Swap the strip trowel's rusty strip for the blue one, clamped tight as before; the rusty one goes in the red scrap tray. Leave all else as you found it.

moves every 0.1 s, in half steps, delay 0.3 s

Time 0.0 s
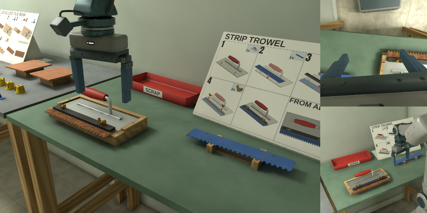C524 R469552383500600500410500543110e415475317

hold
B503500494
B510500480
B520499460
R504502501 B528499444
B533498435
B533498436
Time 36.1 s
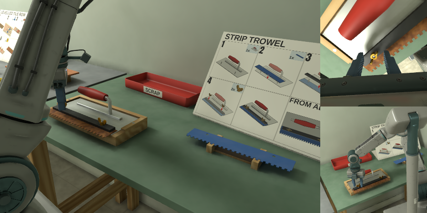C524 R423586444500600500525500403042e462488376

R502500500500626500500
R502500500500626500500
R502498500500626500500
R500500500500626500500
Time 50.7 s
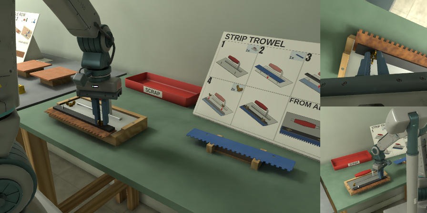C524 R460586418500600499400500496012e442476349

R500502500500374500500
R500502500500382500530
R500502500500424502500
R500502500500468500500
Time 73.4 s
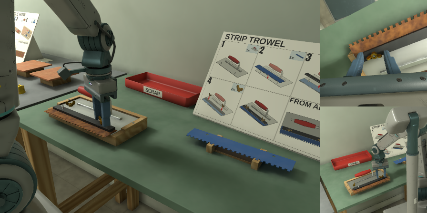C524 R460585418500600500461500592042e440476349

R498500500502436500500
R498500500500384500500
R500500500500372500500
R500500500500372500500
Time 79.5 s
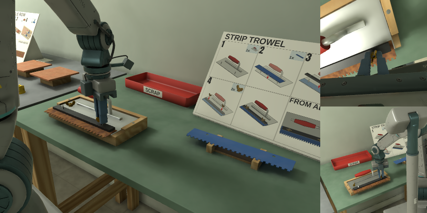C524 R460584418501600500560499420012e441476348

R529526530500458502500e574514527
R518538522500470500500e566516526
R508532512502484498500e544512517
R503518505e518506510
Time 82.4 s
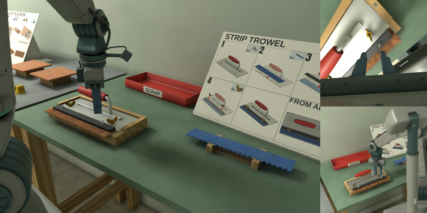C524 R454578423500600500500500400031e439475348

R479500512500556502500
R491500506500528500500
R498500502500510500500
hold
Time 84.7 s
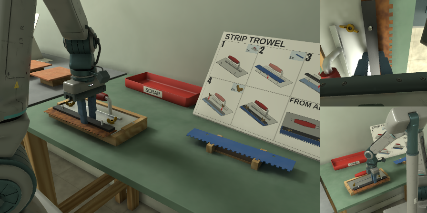C524 R448589426500600499442499419021e448478356

R500452498
R500470500
hold
hold
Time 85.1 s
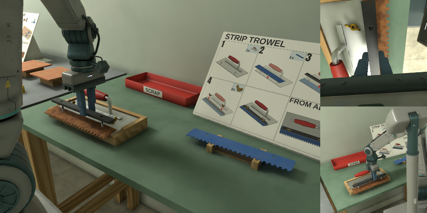C524 R448580426500600499442499419021e442476351

hold
R487502481
R475506462
R457512438
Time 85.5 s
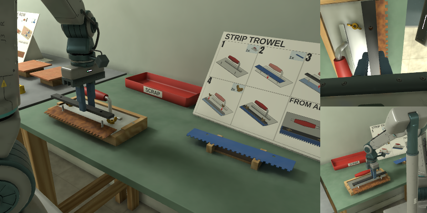C524 R448579426500600499442499419021e441476351

R451520429
R459544443
R475566471
R491572492
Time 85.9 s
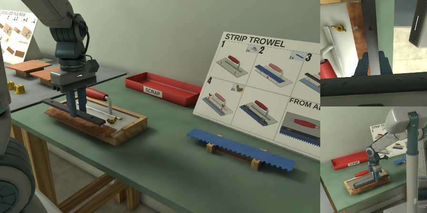C524 R440582415500600499442500419021e428475343

R496560497
R498538500
R498518500
hold
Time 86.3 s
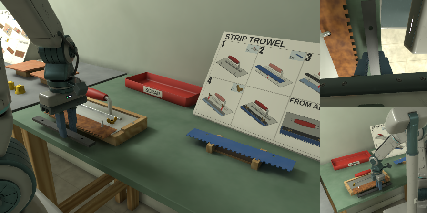C524 R437595411500600499441499419021e436475348

hold
hold
R500500500502500500515
R500500500502500500508
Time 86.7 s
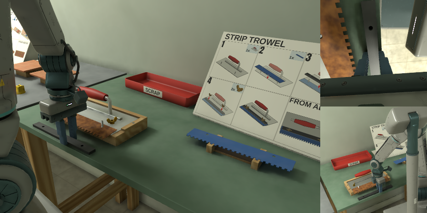C524 R437597411500600499442499419021e439475350

hold
hold
hold
hold
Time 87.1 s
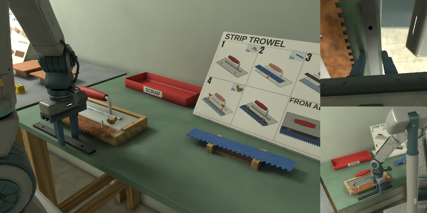C524 R437597411500600500442500419029e438475350

hold
R502480500
R502456500498500500506
R503430505
R508422512500500500515e428500461
R523436537e483500494
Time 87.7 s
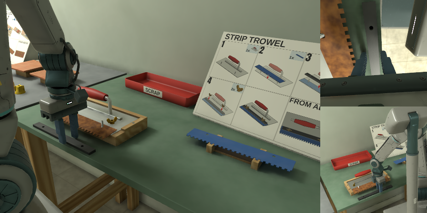C524 R437593411500600500441500419035e434475347

R535460558500500500511
R541482561
R531490547
R515494526
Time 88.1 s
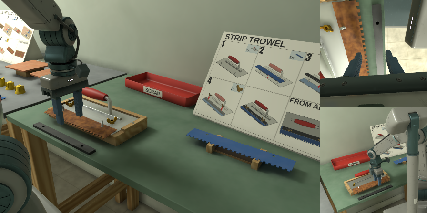C524 R441580418500600500442500419061e430475344

hold
hold
hold
R493510505505500495500
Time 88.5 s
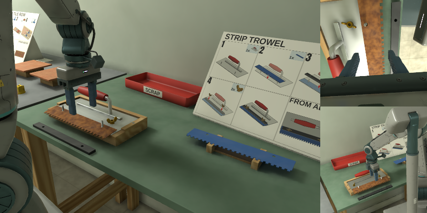C524 R446579425500600500442500419061e440475349

R484520509512500490500
R475532513519500486500
R474538517522502484500
R478542516519502487500
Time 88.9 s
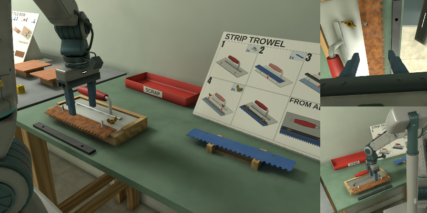C524 R444581425503600503442505419061e439475349

R485540511512500492500
R495528503
R498516500
hold
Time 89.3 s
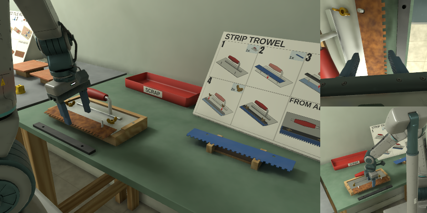C524 R440589428512598516442520421061e440476351

R500502500
hold
R500500500502500500479
hold
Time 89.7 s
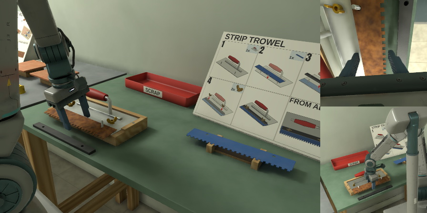C524 R439591428513598516442520421061e442476353

hold
hold
hold
hold
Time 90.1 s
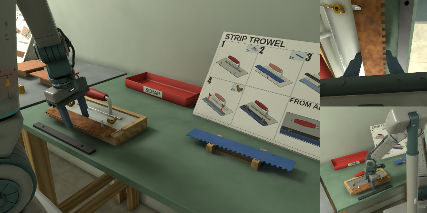C524 R439591428513598517442521421050e441476352

R500486498
R502472498
R502458498
R500454498
R500454500
R500462500
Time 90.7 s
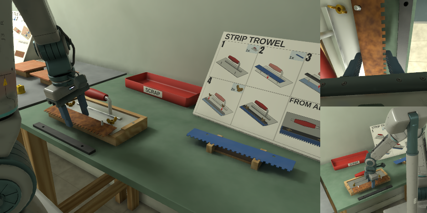C524 R440587428512598517442521421050e436475349

R502478500
hold
hold
hold
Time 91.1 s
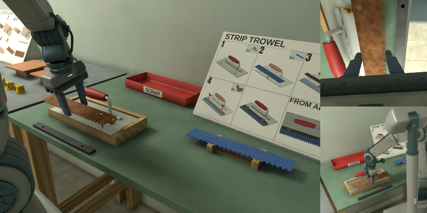C524 R440579428512598517442521421050e428475344

R505472503
R514446511502502498500
R533432539505504495500
R557436571505504495500
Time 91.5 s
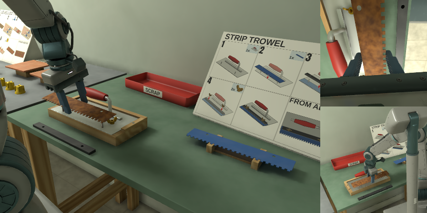C524 R440579428512598517442521421050e427475343

R582452600507504495500
R592472612507504495500
R590498618507504493500
R586516621507504493500
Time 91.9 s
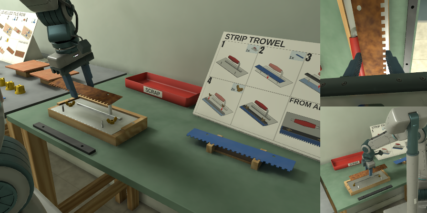C524 R448565438515597519441525423050e436475348

R582528621509504494500
R580532618509502494500e578562597
R580534618507502495500
R585534617507502495500
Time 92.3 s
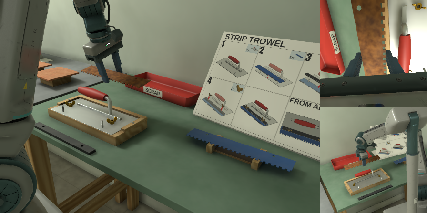C524 R467566462520595523440530426050e460484368

R587534613507504493500
R590532608509504494500
R587526607507502493500
R581518604507502495500
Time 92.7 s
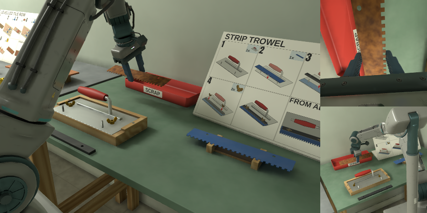C524 R484573486523594526439535429050e472499387

R560512588507502495500
R540510563
R518502534
R505500513
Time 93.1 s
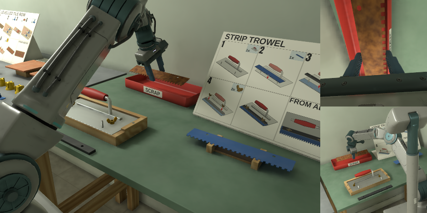C524 R502578508527592529439540432050e476518404

hold
R498498498500500498500
hold
hold
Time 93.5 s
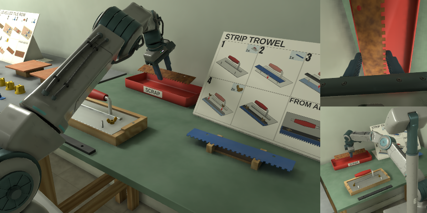C524 R505579514528591531439542432050e475523408

hold
R500498500
R500510502
R498534502
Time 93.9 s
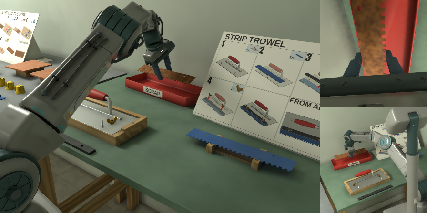C524 R505579514529591531439542432050e475522408

R496552501
R496558501e514516503
R496546499
R498530500
R500510498
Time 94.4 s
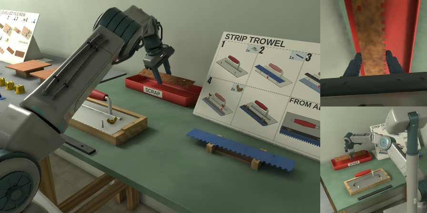C524 R505586514529591531439542432050e476524409

hold
R500500500
hold
hold
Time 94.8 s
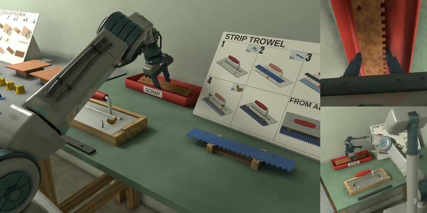C524 R504592514529591531439542432050e477526409

hold
R500500498500500500514
R500500500500500500511
hold
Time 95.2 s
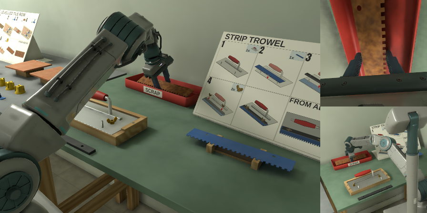C524 R504592514529591531439542432050e477526409

R500500500
hold
hold
hold
R500474498500500500504
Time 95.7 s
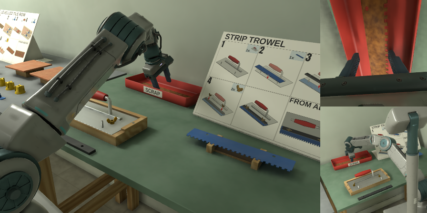C524 R504592514529591531439542432061e477526409

R504448493500500502507
R507426467497498504500
R513426437495498505500
R522436402490496508500
R529452377488496510500
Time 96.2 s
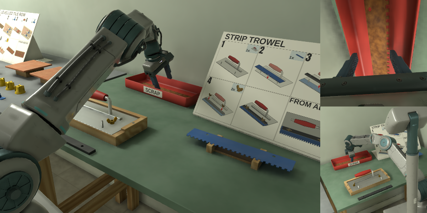C524 R505585513528591531439541432068e477522407

R534468362487496512500
R534474354488496510500
R537478355488496510500e523444388
R543482356487496512500e517456393
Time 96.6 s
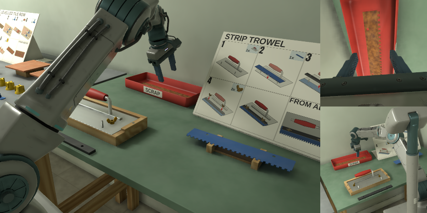C524 R509573492522594525439534428068e482506388

R551490359487496512500e513466405
R554498364488496510500e509474414
R560504365488496510500
R568512363488496510500
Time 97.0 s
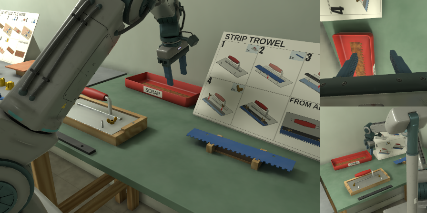C524 R518569463515597519439524424068e485496366

R574520366488496508500
R575526372488496508500
R576530375490496508500
R579532373490496508500
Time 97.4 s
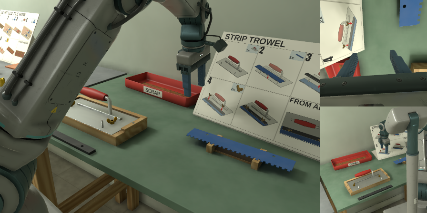C524 R530570435508599511440514421068e487493350

R580532377491498506500e533522447
R575530391491498506500
R560522416493498505500
R542516443493498503500
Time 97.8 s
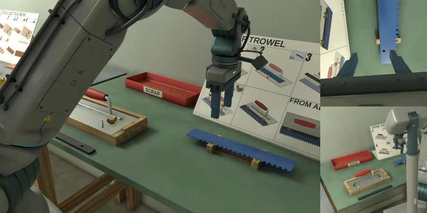C524 R546577409503600505442505419068e492495339

R520508471
hold
hold
hold
